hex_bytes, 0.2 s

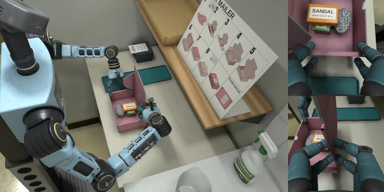R 61 969 709, -27 53 80, 95 1 31, 2, tips 19 -15 127, 19 3 126, -19 5 127, -19 -10 129. L -81 1039 863, 19 82 -54, -95 1 -31, 80, tips 18 48 131, 19 -48 131, -19 -48 131, -19 48 131. Base. Camera 1906, 4 78 63, 100 -6 0

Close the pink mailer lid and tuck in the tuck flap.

800800800800800800FFF8008008008007F37F98008008008008008008048257727EA806816468800800800800800800800800800800800800800800800
